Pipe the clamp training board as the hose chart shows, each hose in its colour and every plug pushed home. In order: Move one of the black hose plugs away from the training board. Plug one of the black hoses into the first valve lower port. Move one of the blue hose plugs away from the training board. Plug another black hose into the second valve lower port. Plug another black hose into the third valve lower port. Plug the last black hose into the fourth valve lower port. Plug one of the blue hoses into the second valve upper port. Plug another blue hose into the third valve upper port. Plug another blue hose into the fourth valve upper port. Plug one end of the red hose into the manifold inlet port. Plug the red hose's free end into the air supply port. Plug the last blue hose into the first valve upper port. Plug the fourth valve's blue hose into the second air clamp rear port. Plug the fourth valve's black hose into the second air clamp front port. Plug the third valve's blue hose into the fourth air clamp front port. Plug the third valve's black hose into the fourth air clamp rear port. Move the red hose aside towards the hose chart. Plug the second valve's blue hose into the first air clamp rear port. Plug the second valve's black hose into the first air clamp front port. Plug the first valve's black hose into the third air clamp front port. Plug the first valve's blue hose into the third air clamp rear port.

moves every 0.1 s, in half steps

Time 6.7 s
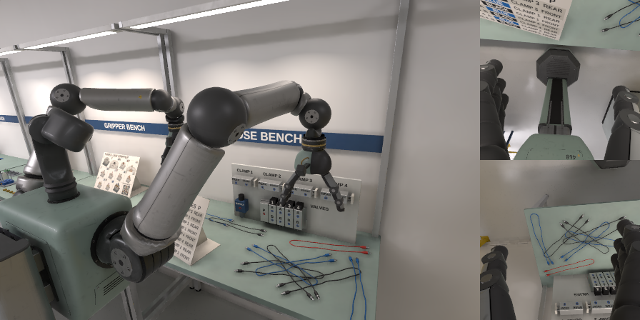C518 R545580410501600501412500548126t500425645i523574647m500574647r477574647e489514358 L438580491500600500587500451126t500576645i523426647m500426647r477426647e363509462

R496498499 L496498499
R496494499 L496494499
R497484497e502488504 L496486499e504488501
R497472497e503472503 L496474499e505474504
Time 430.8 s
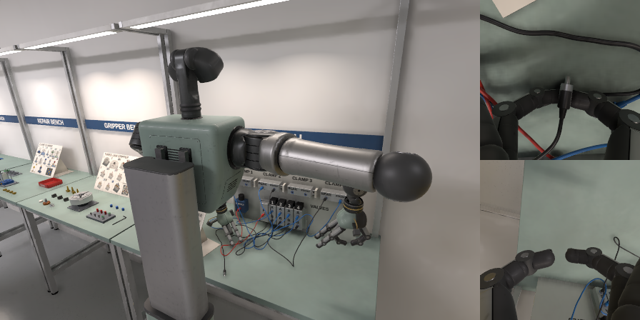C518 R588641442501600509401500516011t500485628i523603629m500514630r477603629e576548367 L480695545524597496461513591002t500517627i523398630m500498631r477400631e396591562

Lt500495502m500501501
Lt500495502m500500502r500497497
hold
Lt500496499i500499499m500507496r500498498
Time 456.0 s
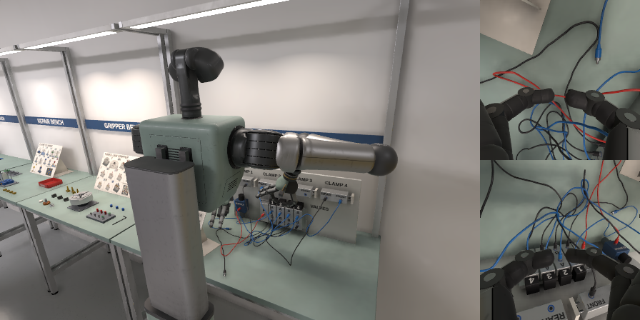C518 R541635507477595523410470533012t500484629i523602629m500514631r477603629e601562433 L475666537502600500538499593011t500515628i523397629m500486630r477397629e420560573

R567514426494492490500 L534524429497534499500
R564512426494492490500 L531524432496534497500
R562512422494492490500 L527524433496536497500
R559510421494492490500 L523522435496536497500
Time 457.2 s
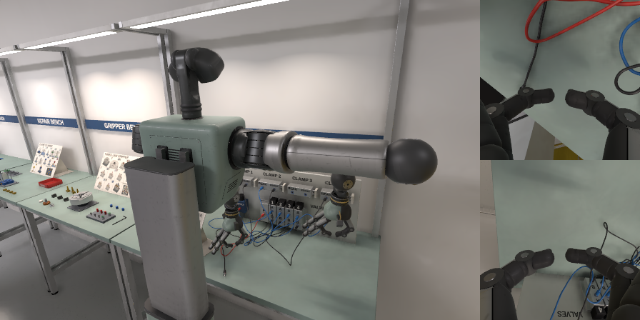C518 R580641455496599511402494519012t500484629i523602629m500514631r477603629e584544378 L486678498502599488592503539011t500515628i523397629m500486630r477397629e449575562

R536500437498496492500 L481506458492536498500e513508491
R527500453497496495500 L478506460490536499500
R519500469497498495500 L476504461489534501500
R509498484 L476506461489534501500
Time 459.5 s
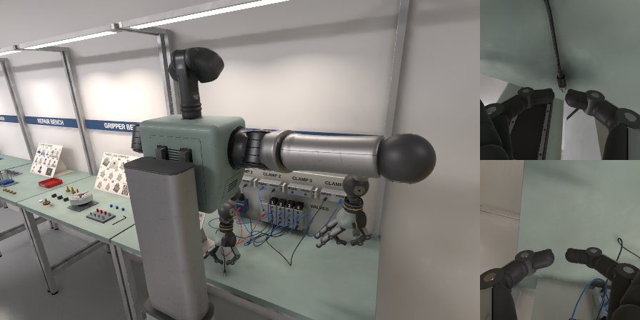C518 R588641442501600508401500516012t500484629i523602629m500514631r477603629e577540370 L475687479491596475599505484011t500515628i523397629m500486630r477397629e454583556

L489530497500498500500
L490536499
L493530499
L496522497e487524493
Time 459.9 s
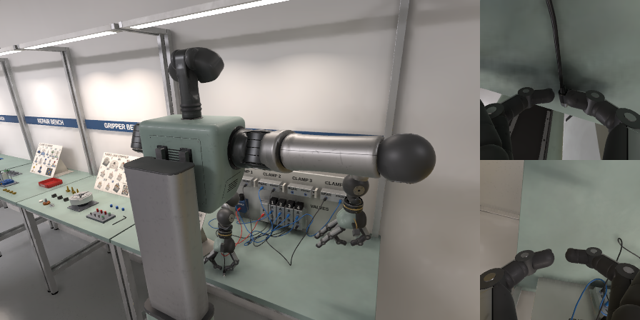C518 R588641442501600508401500516012t500484629i523602629m500514631r477603629e577540370 L474694479491596475599505485011t500515628i523397629m500486630r477397629e452587554

L497518499t500500501e484524495
L497514499e486520496
Le492512498
Lt500499502m500503501
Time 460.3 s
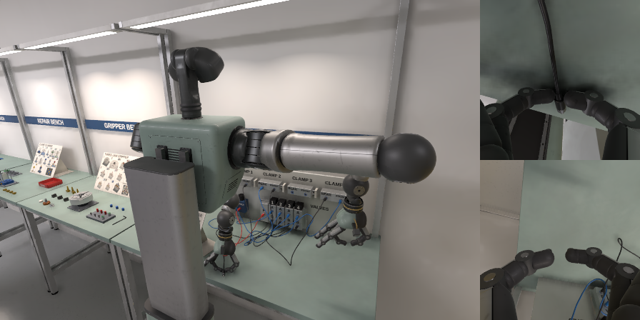C518 R588641442501600508401500516012t500484629i523602629m500514631r477603629e577540370 L474696479492596475599504485009t500514627i523397629m500487630r477397629e449591554

L494508501t500498502m500504501
hold
Lt500500502m500504501
Lt500499500i500502501m500506497r500502502
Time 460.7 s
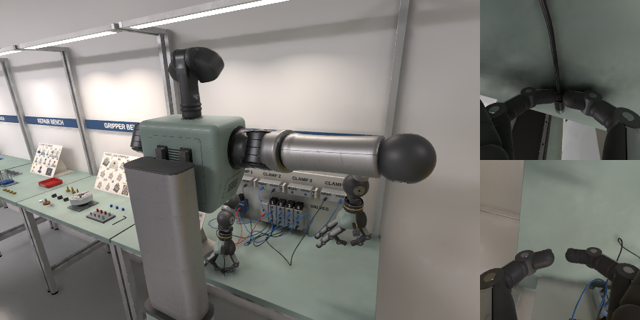C518 R588641442501600508401500516012t500484629i523602629m500514631r477603629e578540370 L474696479492596475599504484005t500512627i523397629m500489630r477397629e449591554

Lt500494497i500505504m500513493r500505504
Lt500490495i500506505m500518489r500506505
Lt500490496i500506505r500506505
Lt500491497m500512493r500506505
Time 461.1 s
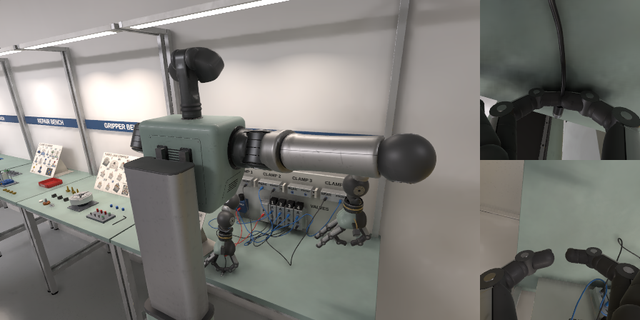C518 R588641442501600508401500516012t500484629i523602629m500514631r477603629e577540370 L474697479491596475599505485000t500509625i523398630m500497626r477403633e450591553

Li500506505m500512493r500506505
Lt500491497i500506505r500507505
Lm500513492r500507504
Li500506505m500514492r500507504
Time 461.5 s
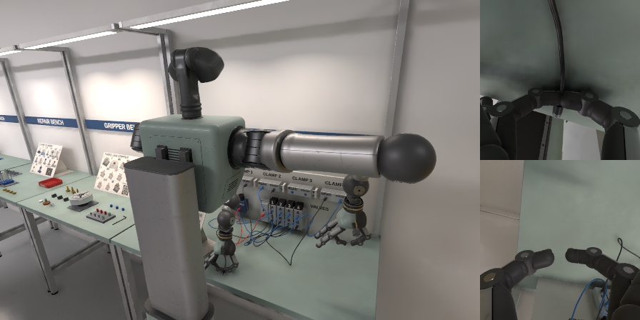C518 R588641442501600508401500516012t500484629i523602629m500514631r477603629e577540370 L474696479491596475599506485000t500508626i523399631m500497627r477411639e450591553

L496500500r500507504
L496486500t500491496m500514491r500507504
L501472502500496500500t500490495i500506505m500515490r500506503
L509460504498490501500t500491496i500506505m500514492r500504502
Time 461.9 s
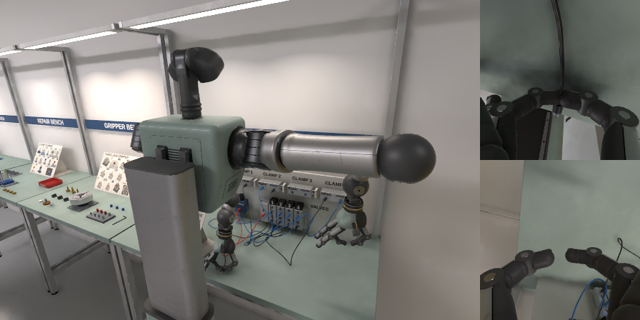C518 R588641442501600508401500516012t500484629i523602629m500514631r477603629e577540370 L474694479491597475599506485000t500508627i523403634m500496628r477418643e450590554

L521456509499482503500t500495498i500507505m500508496r500504502
L533460514500472504500t500496499i500507505m500507497
L536466516501466506500
L539470517499464507500t500495498i500504503
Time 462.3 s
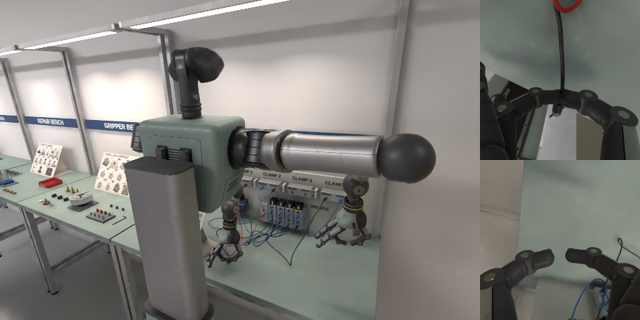C518 R588641442501600508401500516012t500484629i523602629m500514631r477603629e577540370 L480686482493596474600508502000t500508628i523411640m500496630r477422645e450585557

L539474517498464505500t500494497i500502501m500509494
L541478516498464505500t500493496i500500499m500511493
L539478517498464505500m500510493
L539478517498466505500t500495497m500508495
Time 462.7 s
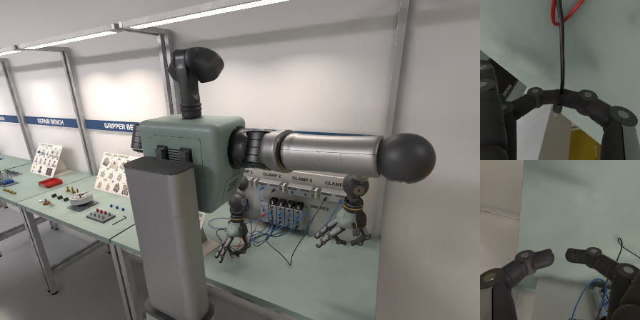C518 R588641442501600508401500516012t500484629i523602629m500514631r477603629e577540370 L490679486496595471594514532000t500508628i523416643m500496630r477422646e449583558

L539480517498466505500
L538480515497464506500
L539480517497464506500
L536478516496466505500
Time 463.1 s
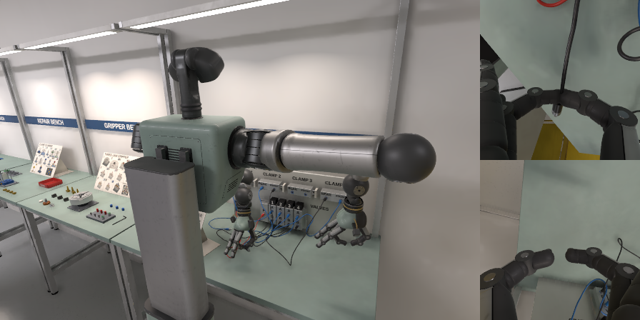C518 R588641442501600508401500516012t500484629i523602629m500514631r477603629e577540370 L498676489499595468583519553000t500508628i523416643m500496630r477422646e449582559

L536478516496464505500
L536478516496464505500
L536480516496464505500
L534480516496466505500
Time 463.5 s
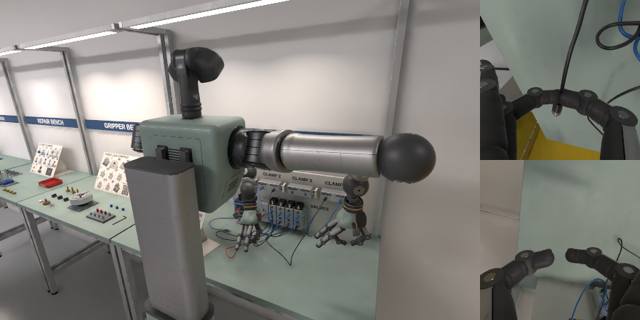C518 R588641442501600508401500516012t500484629i523602629m500514631r477603629e577540370 L508671493505594465562524574000t500508628i523416643m500496630r477422646e448582559

L533478514495466503500e501494502
L533478514495464503500
L531478515495464503500
L531478515493464504500m500509495
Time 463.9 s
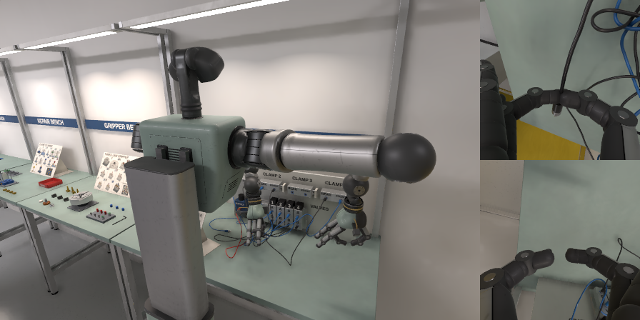C518 R588641442501600508401500516012t500484629i523602629m500514631r477603629e577540370 L516666497512592463539529587000t500508628i523416643m500496630r477422646e447582560

L531478515492464502500m500508495
L531476515494466501500
L528476514494466501500
L531476515494464501500
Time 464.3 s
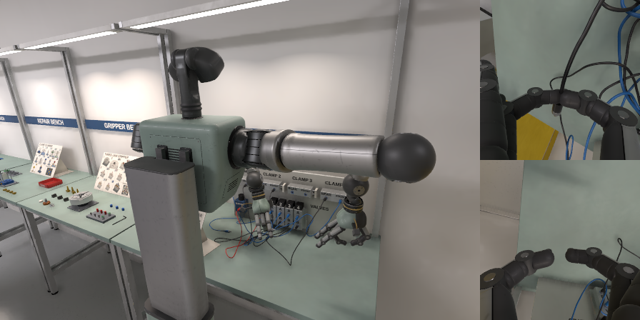C518 R588641442501600508401500516012t500484629i523602629m500514631r477603629e577540370 L524661500520591463514535593000t500508628i523416643m500496630r477422646e445582560

L533474514493464499500
L534474516493466499500
L535474517493466499500
L536472516493464499500
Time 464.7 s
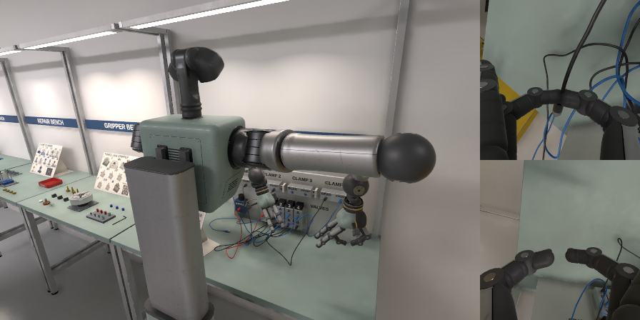C518 R588641442501600508401500516012t500484629i523602629m500514631r477603629e577540370 L531656503529589464492540591000t500508628i523416643m500496630r477422646e444583560

L536472516492464498500
L538472515494464497500
L538472515494466497500
L539470517494466497500m500509495
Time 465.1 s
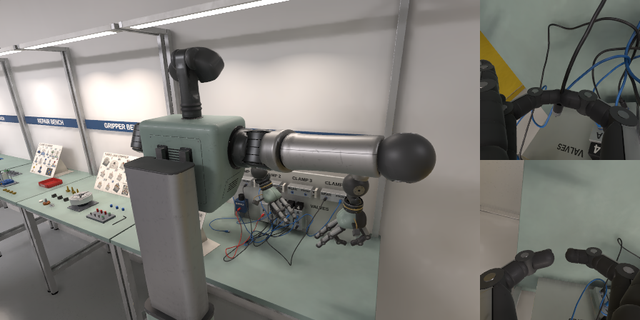C518 R588641442501600508401500516012t500484629i523602629m500514631r477603629e577540370 L542649508540586469466546582000t500508628i523416643m500496630r477422646e445584560

L539470517495464496500m500508495
L541470516495464496500e516494496
L542470518494464494500m500509495
L541472521494466494500m500508495
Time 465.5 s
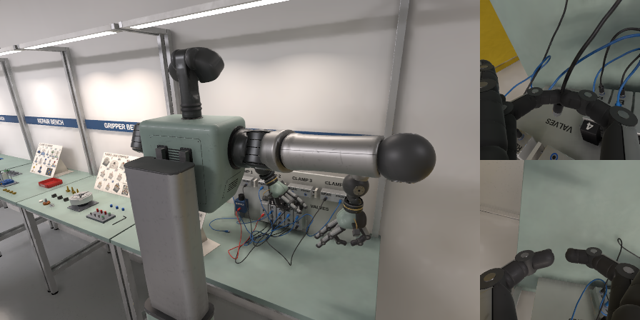C518 R588641442501600508401500516012t500484629i523602629m500514631r477603629e577540370 L552643512550583477447551568000t500508628i523416643m500496630r477422646e447583559

L540472519494464494500
L543470520497464495500
L541476521497466495500
L536480519499472494500
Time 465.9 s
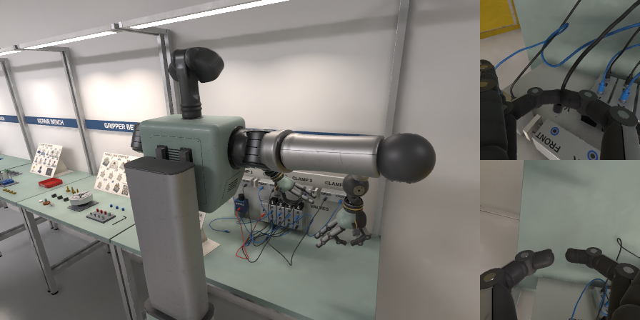C518 R588641442501600508401500516012t500484629i523602629m500514631r477603629e577540370 L562637517558581488433555550000t500508628i523416643m500496630r477422646e452583557

L527492519500480496500
L517504518498490497500
L508510514499494498500
L499506507
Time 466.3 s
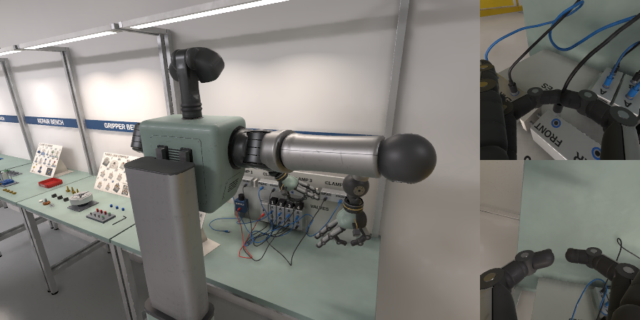C518 R588641442501600508401500516012t500484629i523602629m500514631r477603629e577540370 L567637521561579494430557542000t500508628i523416643m500496630r477422646e454584555

hold
L497498499
hold
L498496501
L498494508
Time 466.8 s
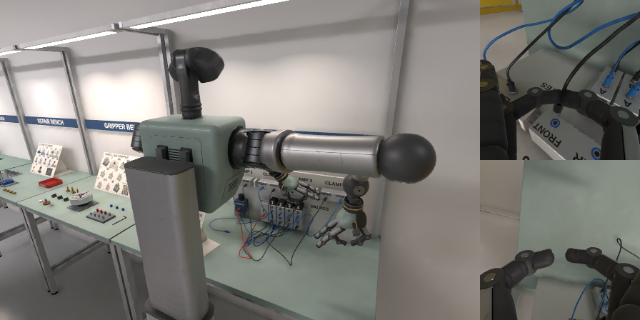C518 R588641442501600508401500516012t500484629i523602629m500514631r477603629e577540370 L567638521561579494429557542000t500508628i523416643m500496630r477422646e454584555

L499494514
L502494515
L502496512
L505500509
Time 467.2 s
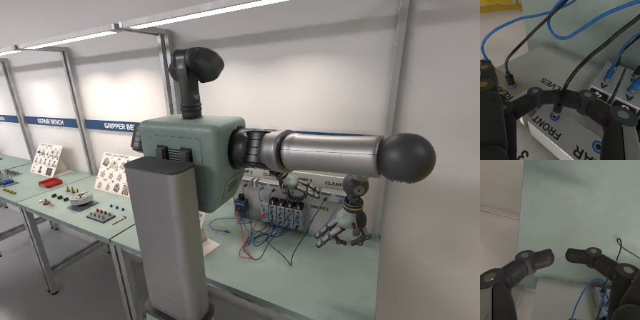C518 R588641442501600508401500516012t500484629i523602629m500514631r477603629e577540370 L568637524561579494429557542000t500508628i523416643m500496630r477422646e454583556

L506502510
L507500512
L504498511
Lm500509495
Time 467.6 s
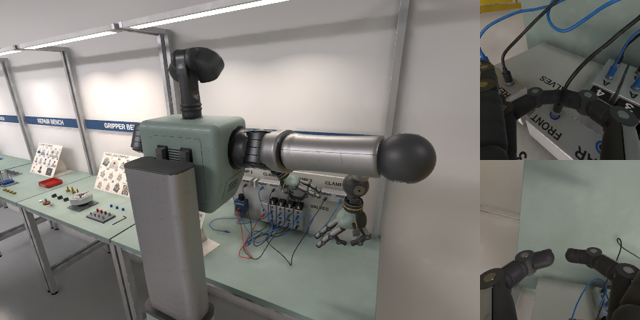C518 R588641442501600508401500516012t500484629i523602629m500514631r477603629e577540370 L569638526561579494430557542000t500508628i523416643m500496630r477422646e454583555

Lt500493496m500511493
Lt500492495m500513492
Lt500491494m500514490
L500494504t500489493m500517488
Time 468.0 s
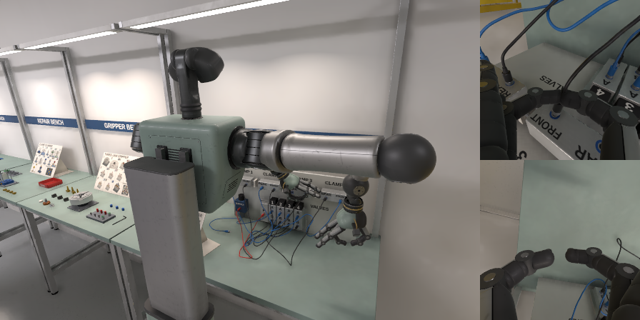C518 R588641442501600508401500516012t500484629i523602629m500514631r477603629e577540370 L569637527561579494430557542000t500508628i523416643m500496630r477422646e454583555

L504492503m500517487
L506490503
L507488505
L509488511
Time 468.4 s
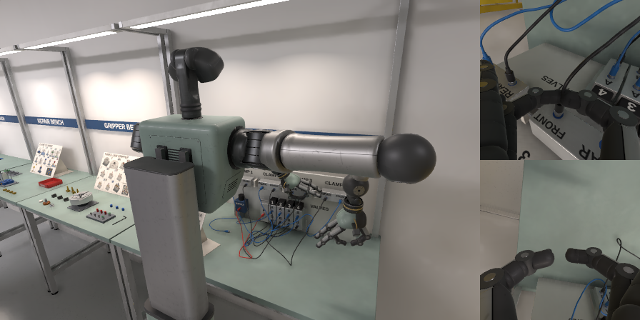C518 R588641442501600508401500516012t500484629i523602629m500514631r477603629e577540370 L570637526561579494430557542000t500508628i523416643m500496630r477422646e455582555

L512492521
L513494527
L514496533
L517496539
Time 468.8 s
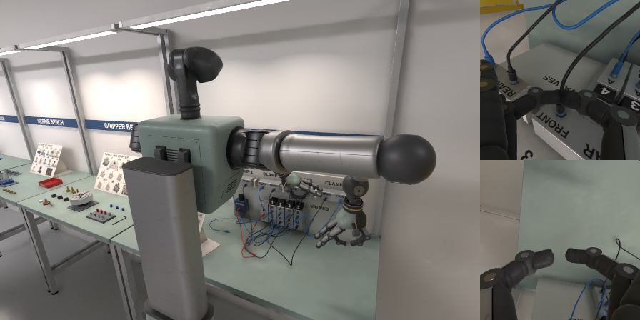C518 R588641441502600509401500516012t500484629i523602629m500514631r477603629e578540370 L571636527561579493430557542000t500508628i523416643m500496629r477422646e456582554

L517496539m500517488
L515492535
hold
hold
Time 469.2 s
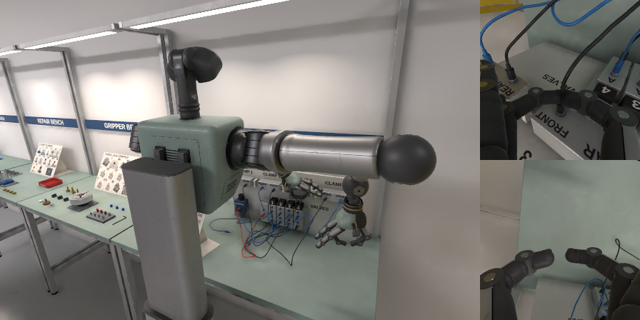C518 R588641441502600509401500516012t500484629i523602629m500514631r477603629e578540370 L572636527560579493430557542000t500508628i523416643m500496629r477422646e457582554

hold
hold
hold
L514492538
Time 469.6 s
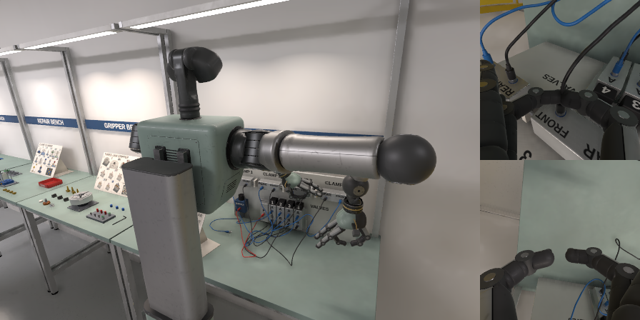C518 R588641441502600509401500516012t500484629i523602629m500514631r477603629e578540370 L572636527560579493430557542000t500508628i523416643m500496629r477422646e457582554

hold
hold
hold
hold
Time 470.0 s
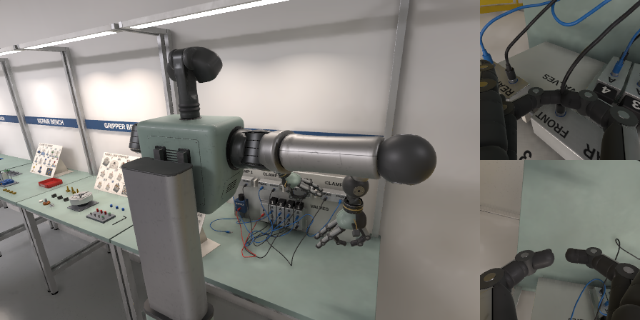C518 R588641441502600509401500516012t500484629i523602629m500514631r477603629e578540370 L572637527560579493430557542000t500508628i523416643m500496629r477422646e457582554

hold
hold
hold
hold
